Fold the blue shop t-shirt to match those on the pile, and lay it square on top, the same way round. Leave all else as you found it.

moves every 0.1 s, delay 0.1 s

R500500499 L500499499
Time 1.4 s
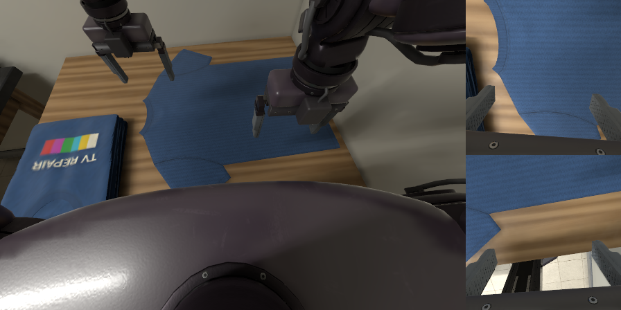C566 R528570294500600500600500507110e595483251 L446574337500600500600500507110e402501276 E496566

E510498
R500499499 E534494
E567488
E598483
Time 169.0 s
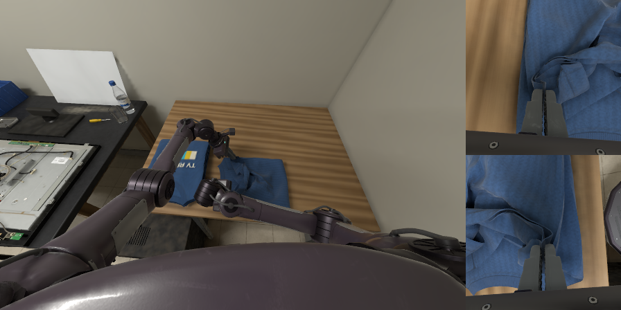C554 R501660310534590527492531405004e568618271 L503660361553584495491500400002e448595291 E495554

R494511500501502495500 L497510498500500494500
R496509499501501496500 L497509498499500495500
R497507499501501497500e491497507 L497507498499500496500e499490507
R498504500 L499503498e500495503
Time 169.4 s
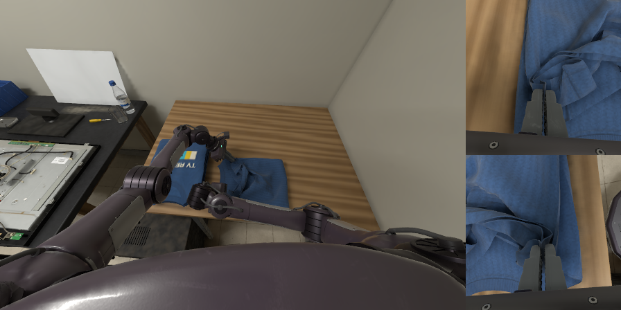C554 R499666310543586527492533406004e562618273 L502666361562578495491500400002e447592293 E495554

R500501499 L501501497500500499500e500497502
Le500497502
hold
hold
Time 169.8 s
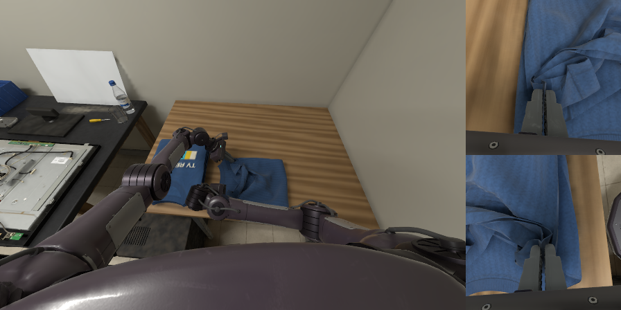C554 R498667310545585527492534406004e561617275 L501667362564576494491500400002e447591293 E495554

hold
R500500500 L500498497
R501500500 L501498497
hold
hold
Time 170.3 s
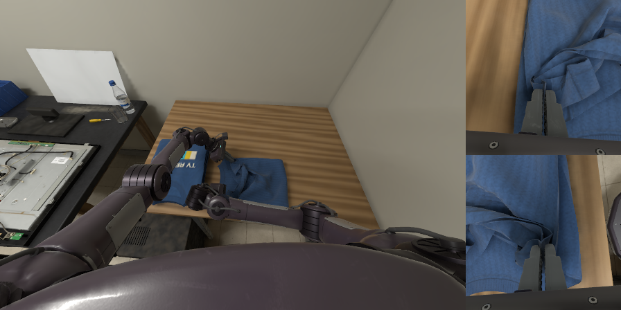C554 R498667310545585527492534406004e561617275 L501667362564576494491500400002e447592293 E495554

hold
R500500499500500500540 L500498497500500500540
R499500499500500500540 L500498497500500500540
R498499499501500500540 L499499496501500500540
R498499499501500500540 L498499496501500500540
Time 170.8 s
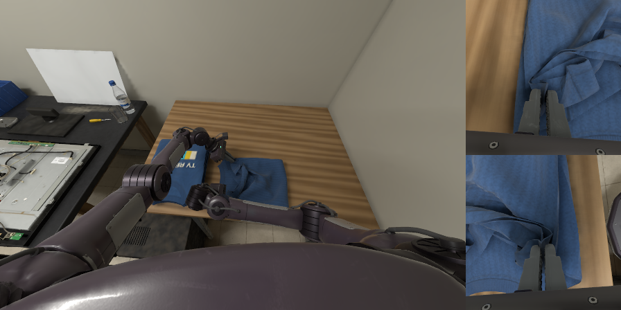C554 R498668310545585527492534406004e561617275 L501667361564576494491500400014e447592293 E495554

R498499499500500501540 L497498497500500500527
R498499499500500501533 L497497498
R497499499500499501500 L496498498500500501500
R496499499500499502500 L494498498
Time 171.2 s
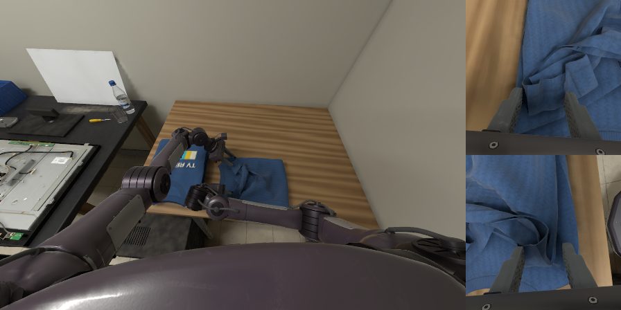C554 R497667310544586528492534406044e561617275 L500667361564577494491500400048e446593292 E495554

R494498499500499504500 L491498499501500502500
R493498499500498505500 L487497499501500503500
R493497499500498506500 L485495499500500503500
R492495499500498507500 L484495500500500503500
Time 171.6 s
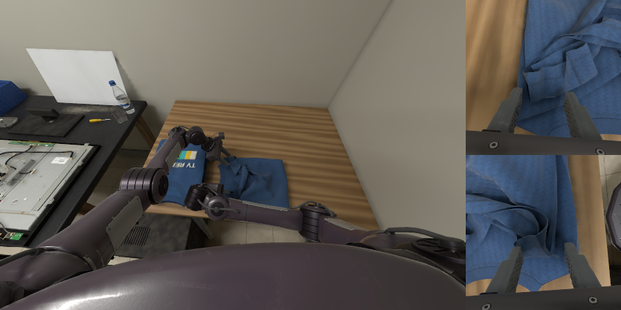C554 R494667310538588528492534406048e561618274 L495667362561579495491501400048e445594292 E495554

R494494499500498507500 L487494501500500505500
R497493498501497508500 L489492500501500506500
R500490498501497509500 L491489500501500507500
R500487497501497509500 L493486500501500508500
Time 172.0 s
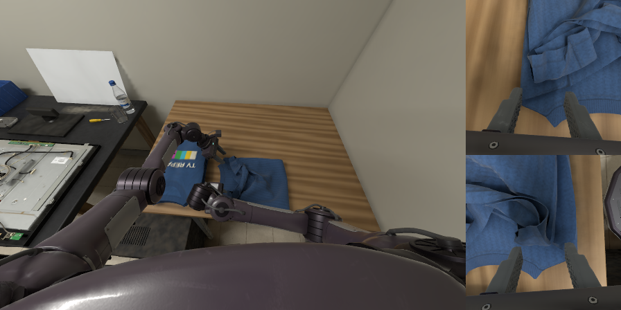C554 R492664309526592530492533406048e564618272 L490664363555583496491501400048e443594291 E495554

R501484497502497508500 L495483502501500509500
R502482497502497508500 L495482502500500508500
R503482497501497508500 L496481502500500507500
R503483497501497507500 L497481501501500506500
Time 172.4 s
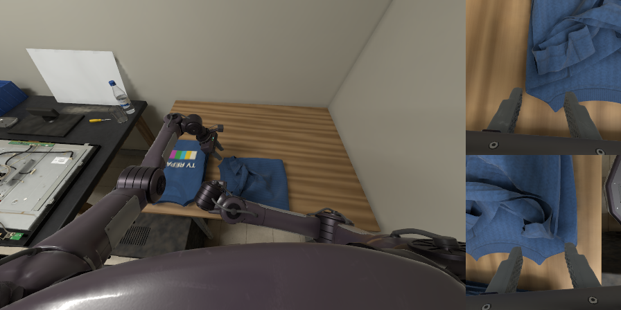C554 R492657309512594533492534406048e570619269 L487657364545589496492500400048e443593292 E495554

R504484496501498506500 L498482501501500506500e510495503
R503486497501499505500 L499485500500501505500e517499500
R502492498 L501492498e513500500
Le504500500
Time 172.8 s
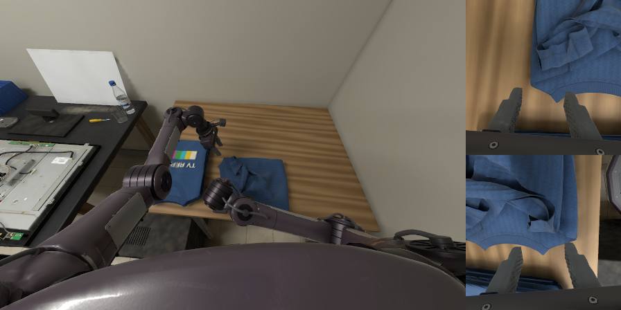C554 R493651308503594534491534406048e576619266 L486650365538593497491501400048e447592293 E495554

hold
hold
L499499498
hold
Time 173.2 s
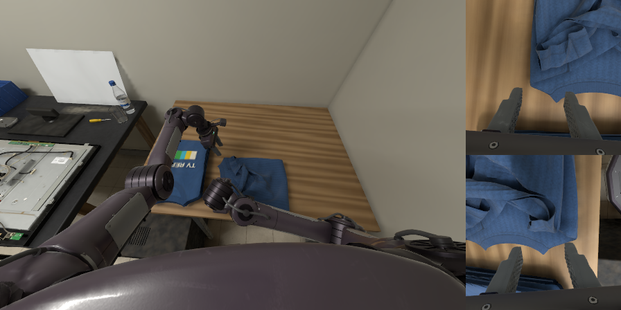C554 R493651308504594534491534406048e576619266 L486650365538593497491500400048e449592293 E495554

R501497499 L500497498
R500491499e499493498 L500491498e500491501
R500484499e499484497 L500483499e500482501
R500478499e499479498 L500476498e499476501
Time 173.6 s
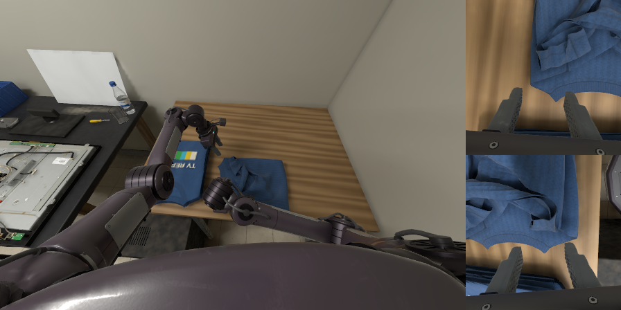C554 R493650307504594534491534406048e576619265 L486650365537593497491500400048e448592293 E495554

R500474498e499479500 L500472497e501476502
R500473499e498479500 L500472498e504478500
R500476499e498480499 L500476498e502478500
R500479499e499480499 L500479497e499478501
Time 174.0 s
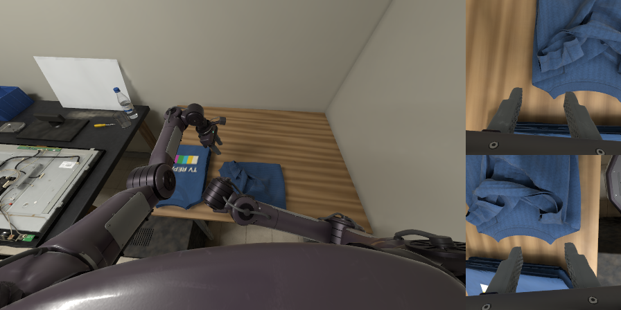C554 R493649308504594534491534406048e576620266 L486649365538593497491500400048e450593293 E495554

R500480499e499480499 L500479498e497477502
R500480499e499480499 L500479498e497477502
R500483499e500480498 L500483498e496478501
R500490499e500486497 L500490497e496485500
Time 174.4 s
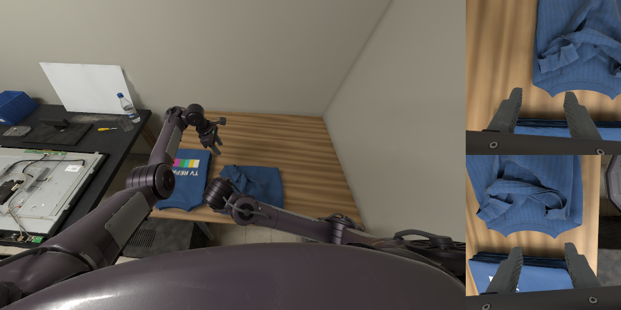C554 R493649308504594534491534406048e576620266 L486649365537593497491500400048e449593293 E495554

hold
R500500499 L500499499500499500500
hold
hold
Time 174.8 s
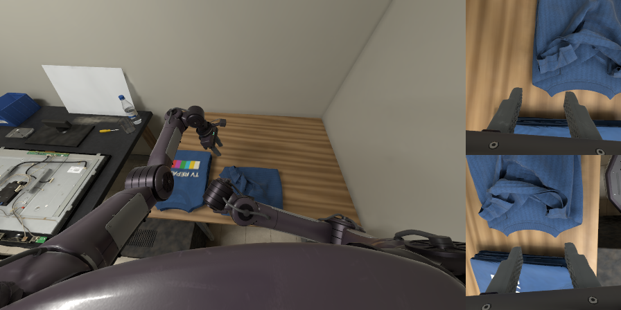C554 R493651308504594534491534406048e576619265 L486651365537593497491500400048e448592293 E495554

hold
B501496505
B502486517
B504473534
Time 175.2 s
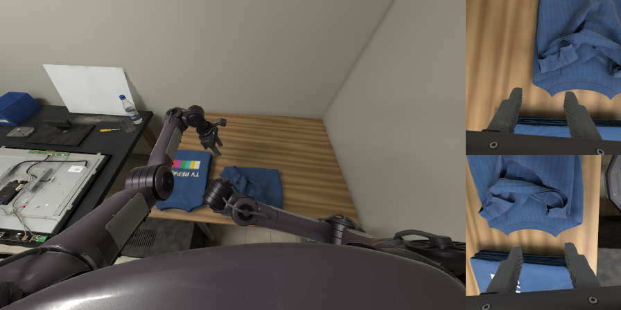C554 R494651308504594534491534406048e576619265 L486651366538593497491500400048e449592293 E495554

B506462548
B509453559
B510448564
B510447566
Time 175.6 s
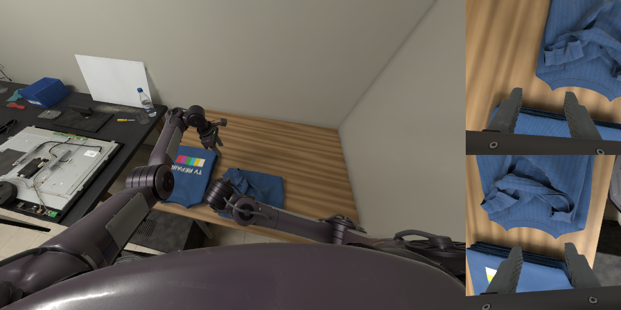C554 R494651308504594534491534406048e575619263 L487650366537593497491500400048e448592294 E495554

B509450563
B508457555
B506467543
B504479528
